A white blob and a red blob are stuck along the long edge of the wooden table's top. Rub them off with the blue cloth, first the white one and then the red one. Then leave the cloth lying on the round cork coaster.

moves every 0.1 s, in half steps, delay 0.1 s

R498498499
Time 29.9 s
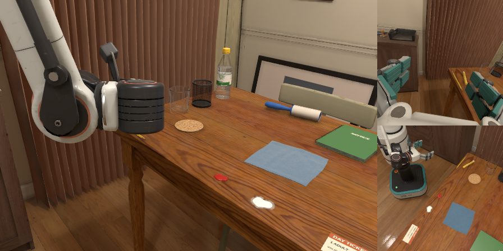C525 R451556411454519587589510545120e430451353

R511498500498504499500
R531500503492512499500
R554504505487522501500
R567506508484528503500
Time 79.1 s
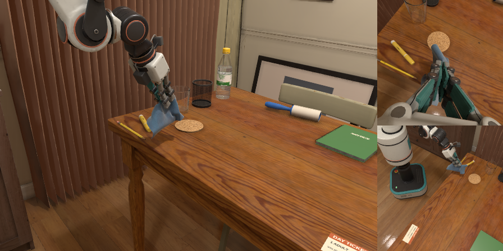C525 R483577459531584545582500443002e405440387

hold
hold
hold
hold
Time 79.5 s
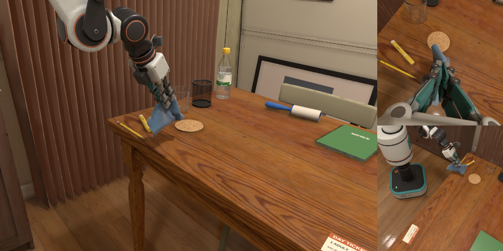C525 R483577459531584545582500443002e405440387

R506500517
R518504539500498500500
R529508560503496499500
R533510572503494497500
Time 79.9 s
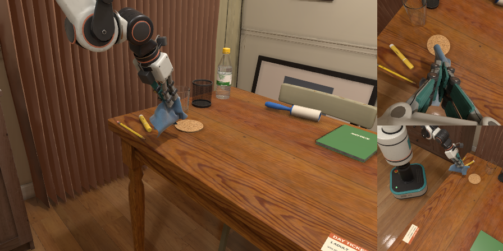C525 R487579467530584546583500445002e408444391

R537510578503494497500
R540510581503494499500
R540512583503494497500
R537518578505494498500
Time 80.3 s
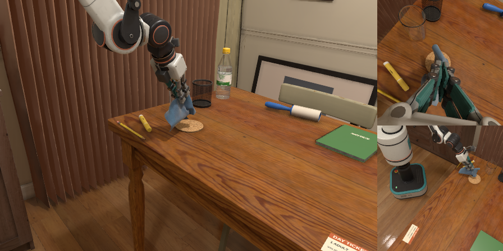C525 R496582485529583548586500448002e414454399

R528534557
R517552536
R506564517
R500566504
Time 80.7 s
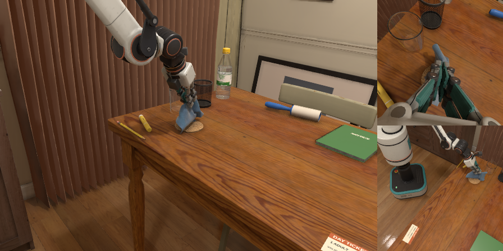C525 R501594495529582550586500450002e420465407

R499554497
R499538497
R497520497
hold
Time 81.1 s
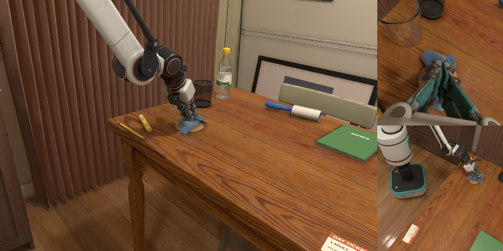C525 R501604495529582550586500450002e423472410

hold
hold
R500496500500500500533
hold
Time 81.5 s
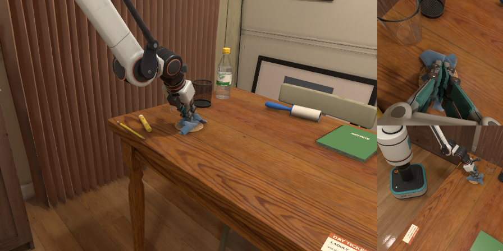C525 R501604495529582550586500450002e423472410

hold
hold
hold
hold
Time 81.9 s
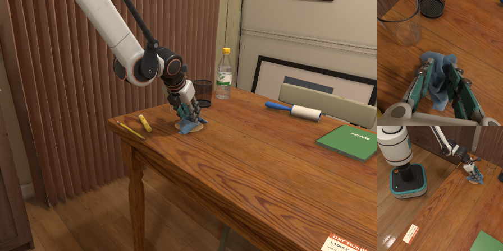C525 R501604495529582550586500450035e423472410

R497492497501500498522
R496472494
R495450492500500500536
R491436484
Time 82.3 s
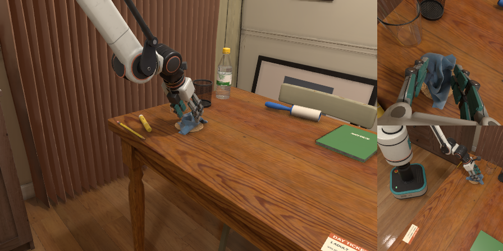C525 R500598494529582550586500450068e421468408

R485430477500500500532
R480424467
R475418459500500500521
R474418456
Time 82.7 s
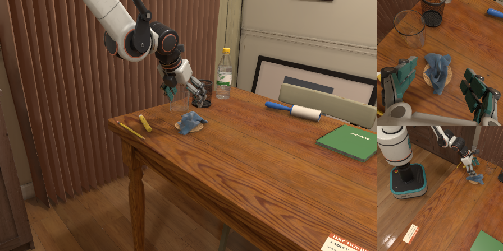C525 R496582487529582549586500450109e414454400

R475424459501500498511
R480440467
R486458475
R492478486
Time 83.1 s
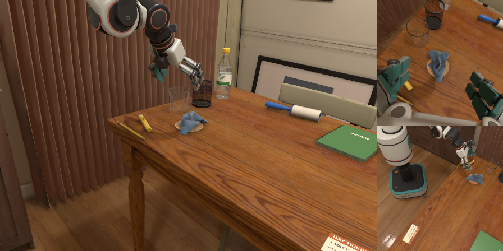C525 R492569480529582550586499450120e406444392

hold
hold
hold
hold
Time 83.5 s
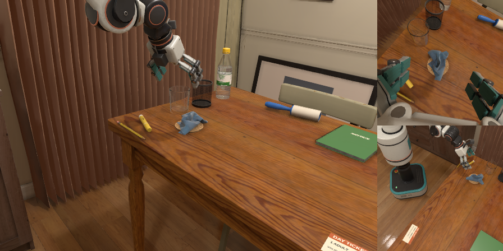C525 R492569479529582550586500450120e406443392

hold
hold
hold
hold
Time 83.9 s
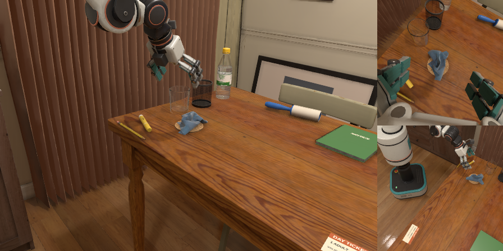C525 R492569479529582550586499450120e406443392

hold
hold
hold
hold
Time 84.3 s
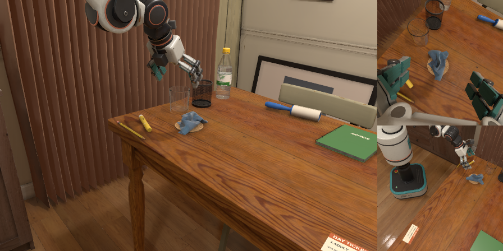C525 R492569479529582550586500450120e406443392

hold
hold
hold
hold
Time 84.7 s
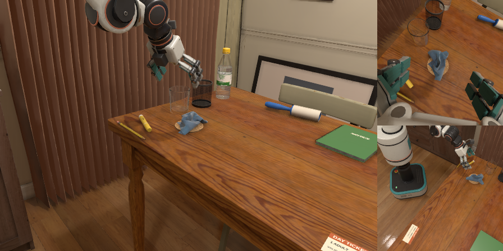C525 R492569479529582550586499450120e406443392

done
